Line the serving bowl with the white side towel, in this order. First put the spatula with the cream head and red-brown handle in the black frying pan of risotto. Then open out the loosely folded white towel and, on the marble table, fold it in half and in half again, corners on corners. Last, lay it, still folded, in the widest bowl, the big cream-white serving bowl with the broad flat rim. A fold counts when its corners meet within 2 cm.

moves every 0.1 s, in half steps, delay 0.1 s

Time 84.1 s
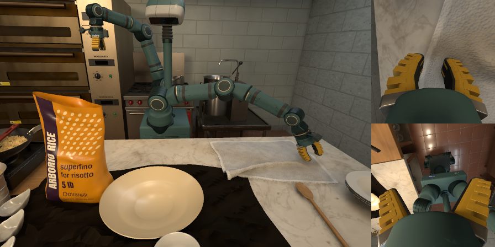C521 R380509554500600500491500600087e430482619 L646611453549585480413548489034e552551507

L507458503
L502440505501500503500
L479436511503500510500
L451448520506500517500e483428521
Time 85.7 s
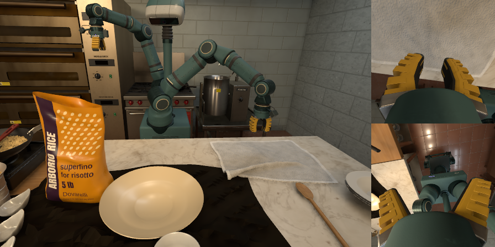C521 R380509554500600500491500600087e430483619 L584591477501600500401501490042e526502528

L396506541501494503500e428442513
L399506540499494502500e428448508
L403506539499494502500
L410506538
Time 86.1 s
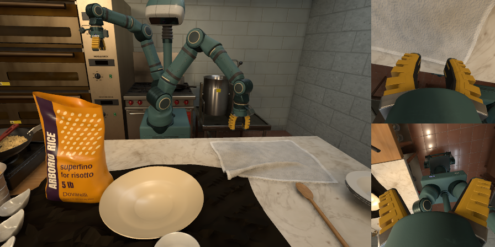C521 R380509554500600500491500600087e430482619 L560592486501600500401501485042e510490530

L431504529501496503500
L454502519
L477502508
hold
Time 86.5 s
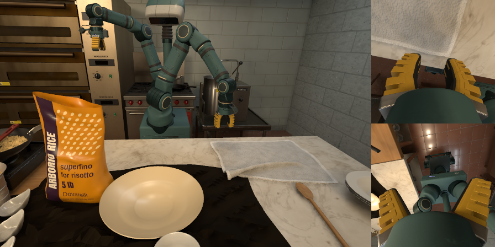C521 R380509554500600500491500600087e430482619 L549592491500600500401500483042e502486531

hold
hold
L501500492500496500500
L500500483500490500500
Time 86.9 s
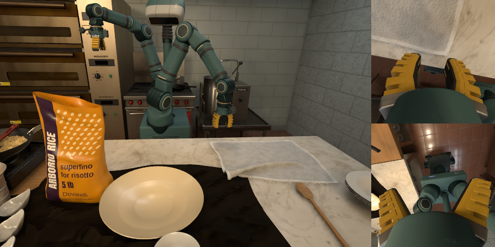C521 R380509554500600500491500600087e430482619 L549593491500600500402500483042e502486531

L502500468500484500500
L502500456500478500500
L504500446500472500500
L503500439500466500500
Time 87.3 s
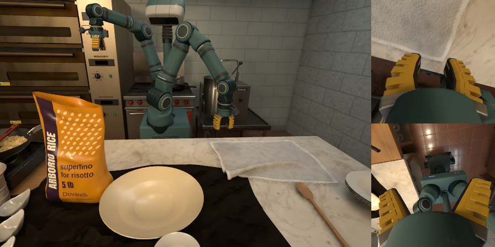C521 R380509554500600500491500600087e430482619 L549593483499600500405500469042e503487523

L502500434498464499500
L503500432498464499500
L505500433500464500500
L505500433500466500500
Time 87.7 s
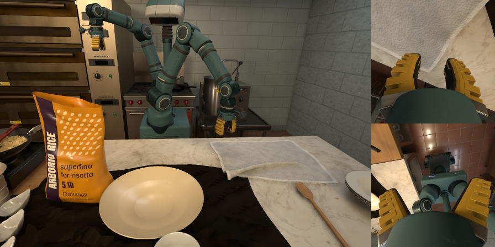C521 R380509554500600500491500600087e430482619 L550593468500600500417499444042e505489512

L504500435500466500500
L503500432499464497500
L502500434499464497500
L504502435500466500496
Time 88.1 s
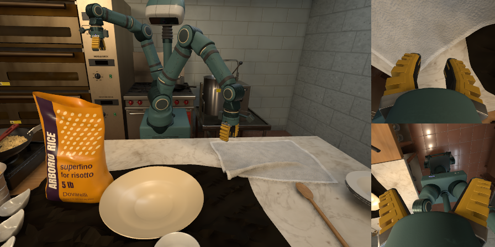C521 R380509554500600500491500600087e430482619 L551593453500600500435500424042e507493503

L505506438500466500500
L504510439500464500500
L504510441498466499500
L505510442498466499500
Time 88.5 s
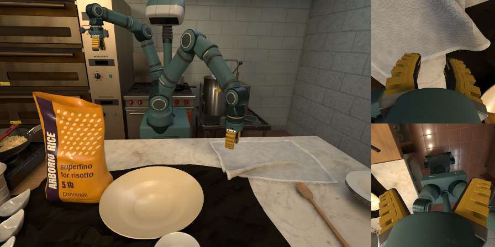C521 R380509554500600500491500600087e430482619 L552594440500600500458500409040e511498495

L505510444500466500500e522530470
L504510441500464500500e525534473
L504512439500464500500e529538475
L504512441500466500500e525538473
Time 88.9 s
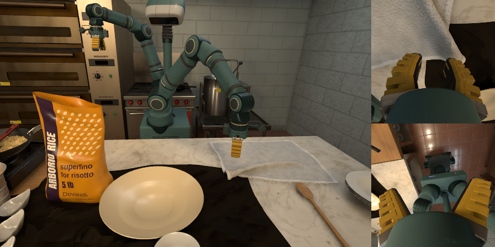C521 R380509554500600500491500600087e430482619 L553596427500600500483500401040e517506489

L503510448498470499500e520534476
L504508457499474497500e518530481
L503504471501482498500
L501502481500488500500
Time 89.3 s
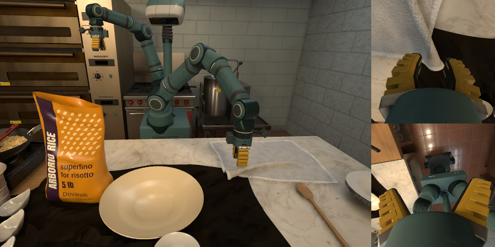C521 R380509554500600500491500600087e430482619 L554598416500600500506500400040e521513484

L499502491
hold
L500500500
hold
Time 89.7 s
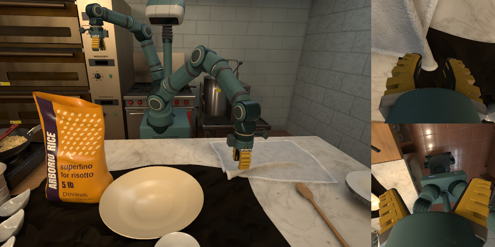C521 R380509554500600500491500600087e430482619 L554599414500600500508500400040e521513483

L498502499500500500509
L491518496e509508499
L482536491e516518498
L475552488e513524488
L469562486
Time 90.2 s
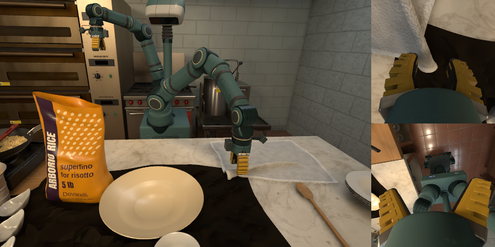C521 R380509554500600500491500600087e430482619 L550608412500600500508500400050e523517482

L477556489
L489542496
L498528499
L500518500500498500482
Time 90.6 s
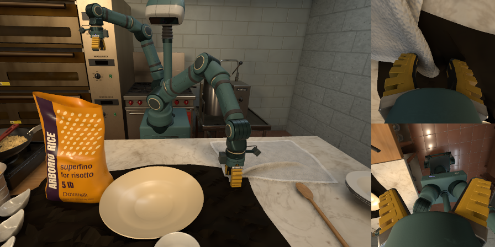C521 R380509554500600500491500600087e430482619 L547616411500600500508500400050e525521479

L497510501
L497506501500500500466
hold
L496506499498500499460
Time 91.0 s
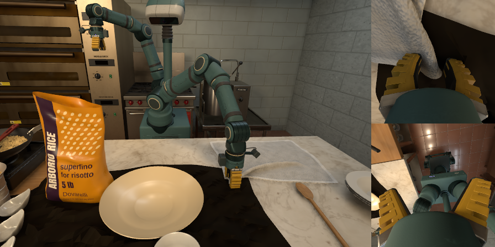C521 R380509554500600500491500600087e430482619 L547617412500600500509500400014e525522478

L495506496
L497506497
L496506499499500502500
hold
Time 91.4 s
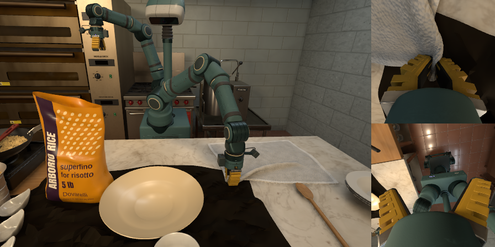C521 R380509554500600500491500600087e430482619 L547617411500600500509500400003e524521478

hold
hold
hold
L498504499
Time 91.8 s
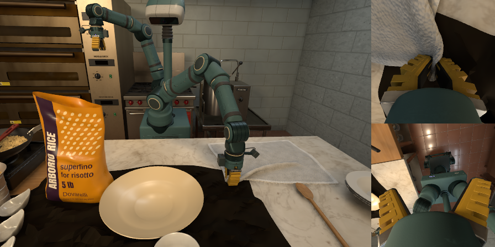C521 R380509554500600500491500600087e430482619 L547617411500600500509500400003e524521478

L498494499
L497482501
L495460507
L494442515
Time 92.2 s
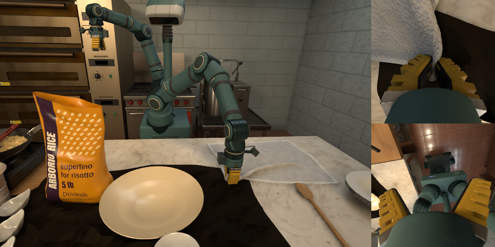C521 R380509554500600500491500600087e430482619 L546610412500600499509499400003e523518480

L493436529
L494440543
L496446559
L497450574
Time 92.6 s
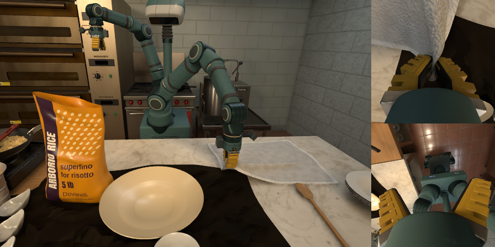C521 R380509554500600500491500600087e430482619 L545599421500600499509499400003e517506489

L497452580
L496454582
L496464582
L495476584
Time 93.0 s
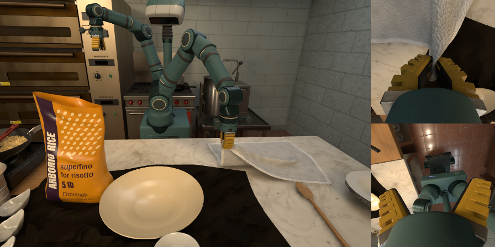C521 R380509554500600500491500600087e430482619 L543589442500600499509499400003e507494500

L496492587
L495506590
L495514590
L495518590
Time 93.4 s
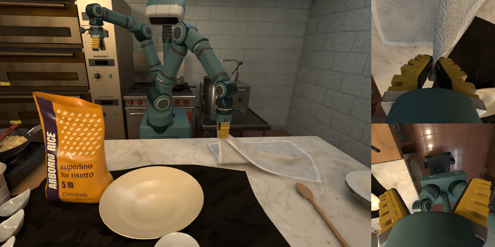C521 R380509554500600500491500600087e430482619 L542590461500600499509499400003e499487508

L494522586
L494530581
L496540576
L496546569
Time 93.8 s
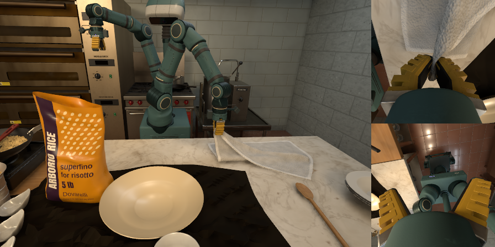C521 R380509554500600500491500600087e430482619 L541596477500600499509499400003e498485515

L494548564
L493544555
L497534542
L498520527
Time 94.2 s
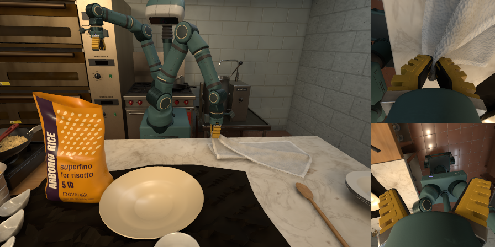C521 R380509554500600500491500600087e430482619 L540606489500600499509499400003e503487519

L499510513
hold
L500500500
hold
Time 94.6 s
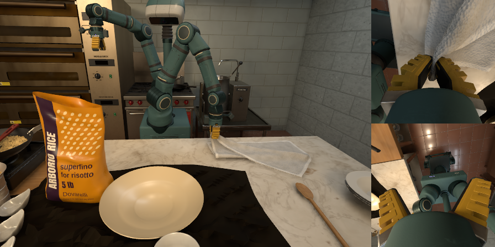C521 R380509554500600500491500600087e430482619 L540607491500600500509500400003e504487519

hold
hold
hold
hold
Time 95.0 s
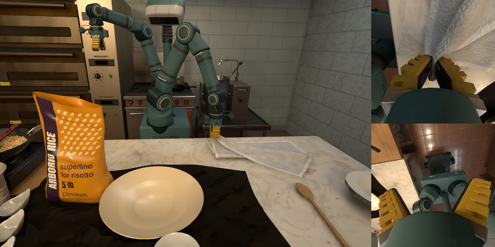C521 R380509554500600500491500600087e430482619 L540607491500600500509500400003e504487519

hold
hold
hold
hold
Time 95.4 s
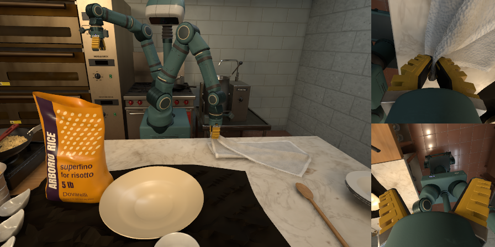C521 R380509554500600500491500600087e430482619 L540607491500600500509500400003e504487519

hold
hold
hold
hold
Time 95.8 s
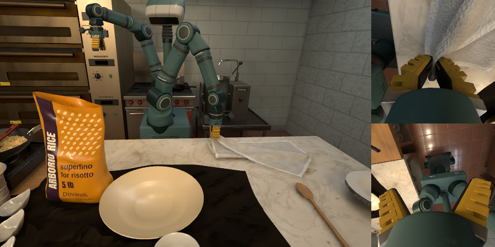C521 R380509554500600500491500600087e430482619 L540607491500600500509500400003e504487519

hold
hold
hold
hold
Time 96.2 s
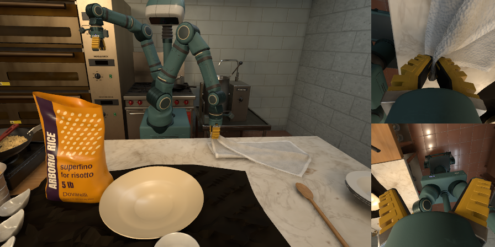C521 R380509554500600500491500600087e430482619 L540607491500600500509500400003e504487519

hold
hold
hold
hold
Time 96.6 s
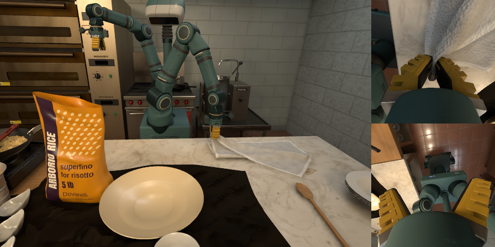C521 R380509554500600500491500600087e430482619 L540607491500600500509500400003e504487519

hold
hold
hold
hold
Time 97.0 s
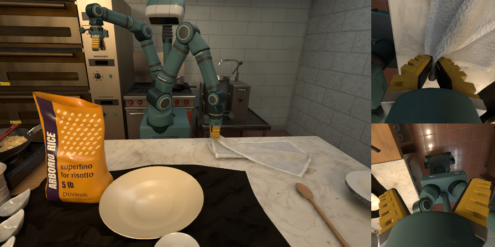C521 R380509554500600500491500600087e430482619 L540607491500600500509500400003e504487519

hold
hold
hold
hold
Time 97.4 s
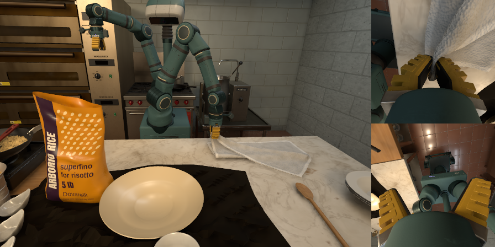C521 R380509554500600500491500600087e430482619 L540607491500600500509500400003e504487519

hold
L500488494
L500474485
L499458474
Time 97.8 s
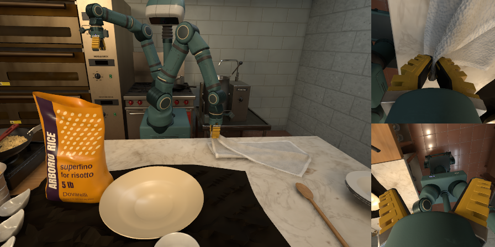C521 R380509554500600500491500600087e430482619 L539603489500600500509500400003e501486519

L502448462500502500500
L502450451
L502456441
L503464432
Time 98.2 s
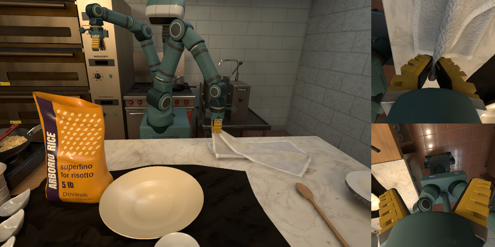C521 R380509554500600500491500600087e430482619 L540593477500600500508500400003e494484516

L502472430500500500500
L501484442
L501498460
L499520487
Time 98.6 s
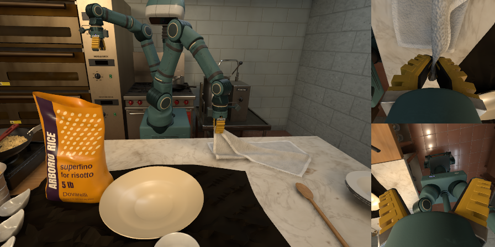C521 R380509554500600500491500600087e430482619 L540590467500600500508500400003e494485510

L499538508500500500500
L499546525
L496548537
L496550543
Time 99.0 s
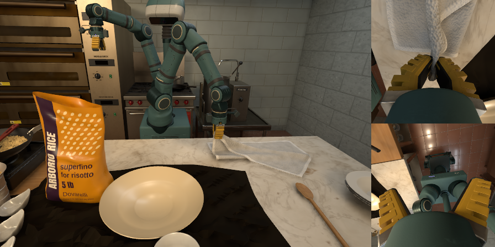C521 R380509554500600500491500600087e430482619 L540600471500600500508500400003e500487510

L497550542
L497546535
L499538525
L498530516
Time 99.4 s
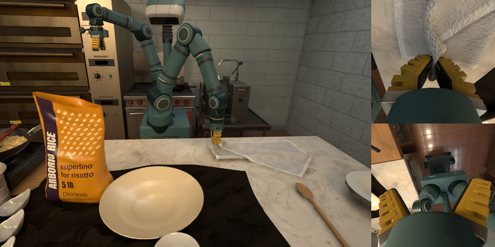C521 R380509554500600500491500600087e430482619 L539610479500600500508500400003e506490511

L499520508
hold
hold
L500500500
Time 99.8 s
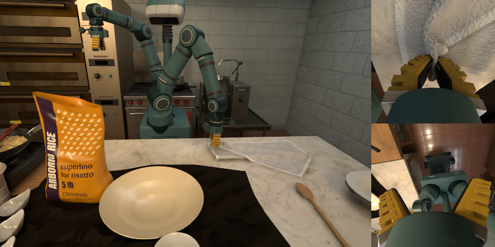C521 R380509554500600500491500600087e430482619 L539612480500600500508500400003e508491510

hold
hold
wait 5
L500486494
L501472487
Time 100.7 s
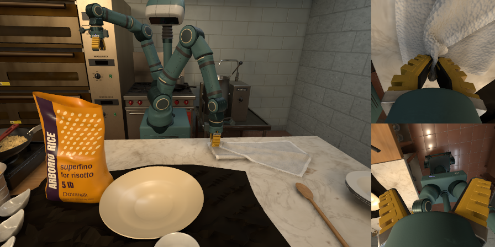C521 R380509554500600500491500600087e430482619 L539611479500600500509500400003e507490510

L502452479
L503438469
L505436461
L504442457
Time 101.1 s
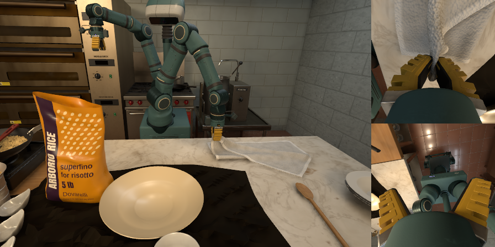C521 R380509554500600500491500600087e430482619 L540597472500600500509500400003e499486510

L504448450e480494496
L504454446
L504462450
L502472458
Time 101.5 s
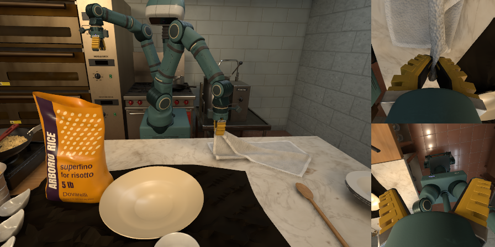C521 R380509554500600500491500600087e430482619 L541589462500600500508500400003e495486508

L502490479
L501512503
L498532521
L497546531
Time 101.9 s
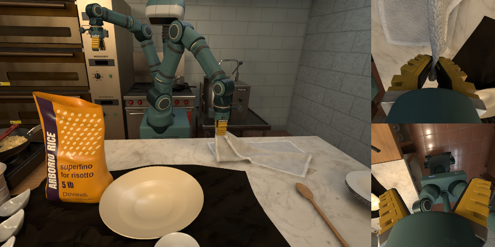C521 R380509554500600500491500600087e430482619 L541592462500600500508500400003e497486508

L498552538
L497552542
L496552543
L497552542
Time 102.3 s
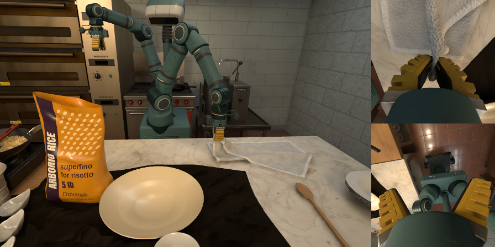C521 R380509554500600500491500600087e430482619 L540604471500600500508500400003e503489509

L497546535
L497542529
L500530517
L500520511
